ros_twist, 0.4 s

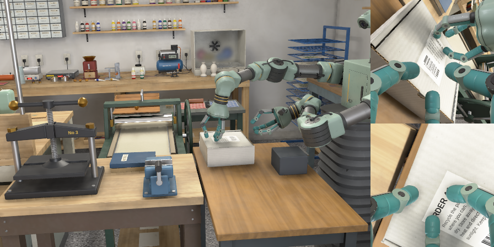R 705 -42 98, 22 -1 -98, -97 6 -22, 35, tips 0 -26 146, 23 13 146, -22 13 146. L 527 -3 141, 92 -10 -37, 37 -4 93, 33, tips 0 25 147, 21 -12 147, -21 -12 147. Base. Camera 923 1607 622, -6 -96 -27, -100 7 -3

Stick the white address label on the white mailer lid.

right_twist: {linear: {x: 0.000, y: 0.003, z: 0.024}, angular: {x: 0.00, y: 0.00, z: 0.00}}
right_gripper: {position: 0.037}
right_thumb: {thumb_x: 0.000, thumb_y: 0.000, thumb_z: 0.000}
right_index: {index_x: -0.001, index_y: -0.001, index_z: 0.003}
right_middle: {middle_x: 0.000, middle_y: 0.000, middle_z: 0.000}
left_twist: {linear: {x: 0.015, y: 0.069, z: 0.034}, angular: {x: 0.01, y: 0.02, z: -0.03}}
left_gripper: {position: 0.070}
left_thumb: {thumb_x: 0.000, thumb_y: 0.030, thumb_z: 0.000}
left_index: {index_x: 0.028, index_y: -0.014, index_z: 0.000}
left_middle: {middle_x: -0.028, middle_y: -0.017, middle_z: 0.000}
cmd_vel: {linear: {x: 0.000, y: 0.000}, angular: {z: 0.000}}
